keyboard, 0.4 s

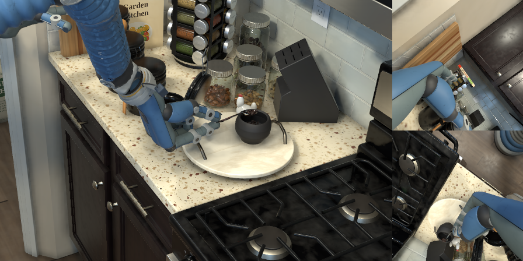R 80 860 1355, 84 19 51, -16 98 -10, 0, tips 27 63 198, 31 84 200, 11 72 101, -19 69 90. L -289 716 1665, 97 2 -22, -22 9 -97, 154, tips 26 17 196, 37 -167 199, 7 -168 200, -22 -169 194. Camera 1891, 3 55 84, 100 -5 0

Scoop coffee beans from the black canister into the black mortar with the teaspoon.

R> d7 r13 w1 k16 q3 j2 L> a1 w1
